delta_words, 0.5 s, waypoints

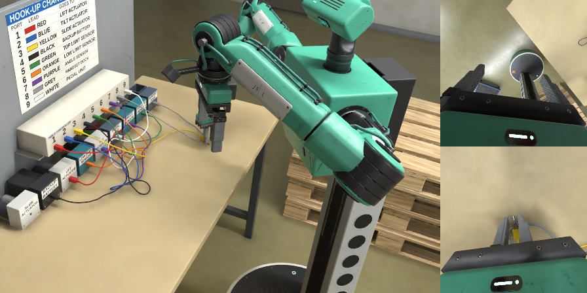R 43 1133 1736, 0 100 -1, -86 0 -52, 18. L 23 564 898, 0 100 0, -25 0 97, 110. Base. Camera 1968, 4 56 83, 100 -8 0

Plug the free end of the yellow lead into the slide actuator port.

R down 21 tipaway 0 L right 0 B500500500
